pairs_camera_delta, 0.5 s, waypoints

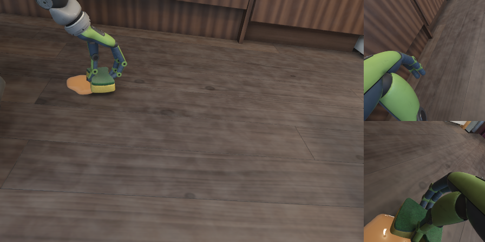R -234 -132 846, -13 81 58, 91 -14 40, 45, tips 14 10 146, 23 69 144, 7 70 144. L -161 -420 848, -14 81 57, -67 35 -66, 118, tips 15 27 141, 23 -110 144, 6 -110 144. Camera 452, 13 -81 -58

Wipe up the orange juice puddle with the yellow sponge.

R: position x=-15 y=+16 z=+4 grip=-14 thumb thumb_x=+0 thumb_y=+4 thumb_z=+0 index index_x=+0 index_y=-1 index_z=+0 middle middle_x=+0 middle_y=-3 middle_z=-1 | L: position x=+0 y=+0 z=+0 rotation rx=+0.0 ry=+0.0 rz=+0.0
